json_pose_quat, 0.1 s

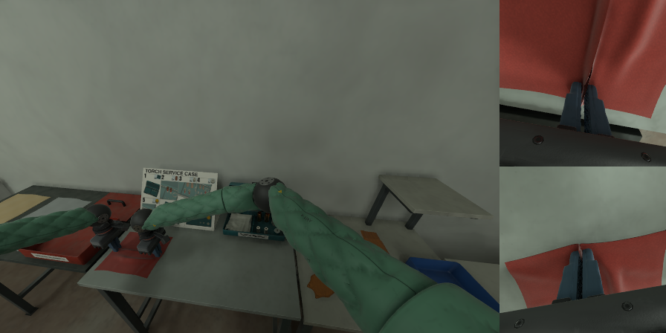R 631 391 14, 0 0 -100, -98 18 0, 3. L 667 593 13, 0 1 -100, -98 18 0, 6. Camera 153 5 723, 87 -4 -49, -5 -100 1
{"right": {"position": [0.631, 0.391, 0.014], "rotation": [0.001, -0.642, 0.767, -0.001], "gripper": 0.003}, "left": {"position": [0.667, 0.593, 0.013], "rotation": [0.004, -0.642, 0.767, 0.001], "gripper": 0.006}}

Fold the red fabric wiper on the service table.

{"right": {"position": [0.631, 0.391, 0.016], "rotation": [0.000, -0.643, 0.766, -0.001], "gripper": 0.001}, "left": {"position": [0.667, 0.594, 0.017], "rotation": [0.000, -0.641, 0.767, 0.004], "gripper": 0.001}}
